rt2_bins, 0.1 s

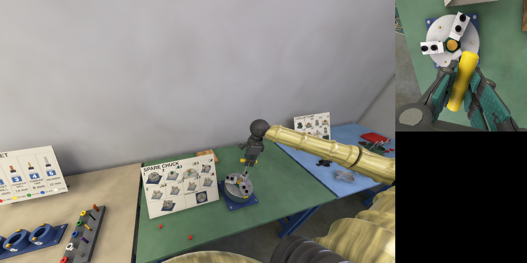R 501 -517 258, 0 1 -100, 86 -52 0, 20. Base. Camera 131 -37 834, 76 -33 -57, -40 -92 0

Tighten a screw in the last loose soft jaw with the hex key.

0 128 129 128 128 128 88 255 128 128 128
